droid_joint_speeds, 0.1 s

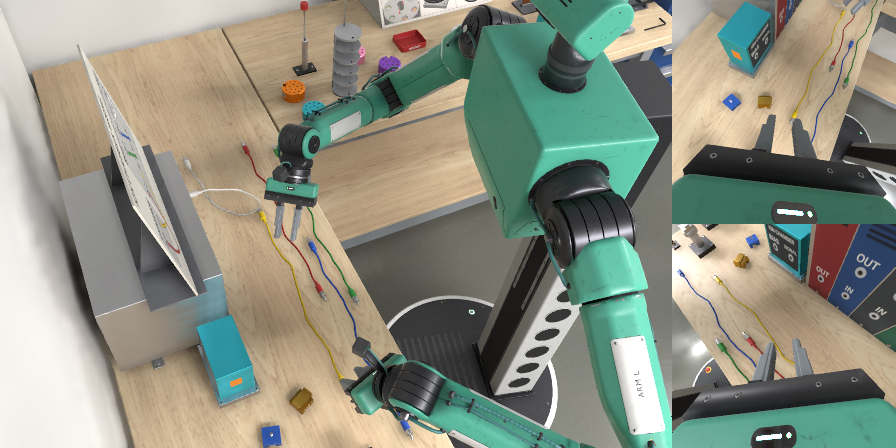R joints 21 32 -35 113 58 -71 -26, 526 -85 121, 23 62 -75, 94 -35 1, 25. L joints -9 66 -4 128 77 -58 -25, 447 305 177, 34 -52 -78, -84 -54 -1, 25. Torso joints 779. Base. Camera 611 823 1327, -13 -60 -79, -99 17 4

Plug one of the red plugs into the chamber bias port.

[0.05, -0.09, -0.28, -0.12, 0.24, -0.03, -0.58, 0.78, 0.00, 0.00, 0.00, 0.00, 0.00, 0.00, 0.00, 0.77, 0.000, 0.000, 0.000, 0.00]
